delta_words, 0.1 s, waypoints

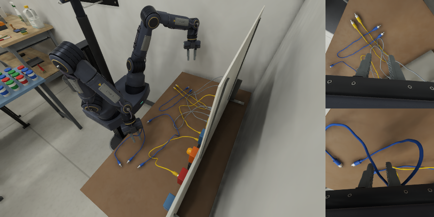R -199 758 426, 15 94 -32, 91 0 42, 25. L 176 594 990, 1 96 -29, 100 0 3, 34. Base. Camera 1652, -5 76 65, 100 6 0

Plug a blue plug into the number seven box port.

R right 4 up 3 near 14 tipnear 2 cw 9 tipright 1 L right 0 cw 1 B500500500
